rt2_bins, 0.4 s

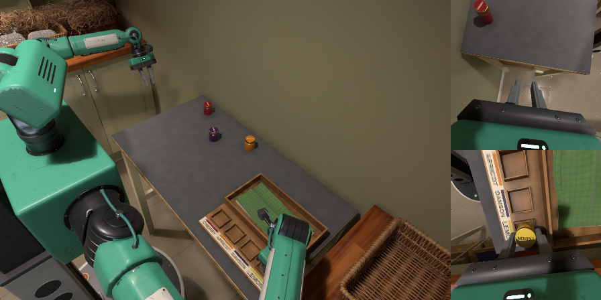R 387 -449 52, -1 13 -99, 100 0 -1, 41. L 557 479 129, -1 -43 -90, -100 2 0, 22. Base. Camera 40 -624 863, 48 52 -71, 76 -65 3

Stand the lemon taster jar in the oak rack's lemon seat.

0 128 128 127 128 128 128 127 128 128 128 128 128 128 203 128 128 128
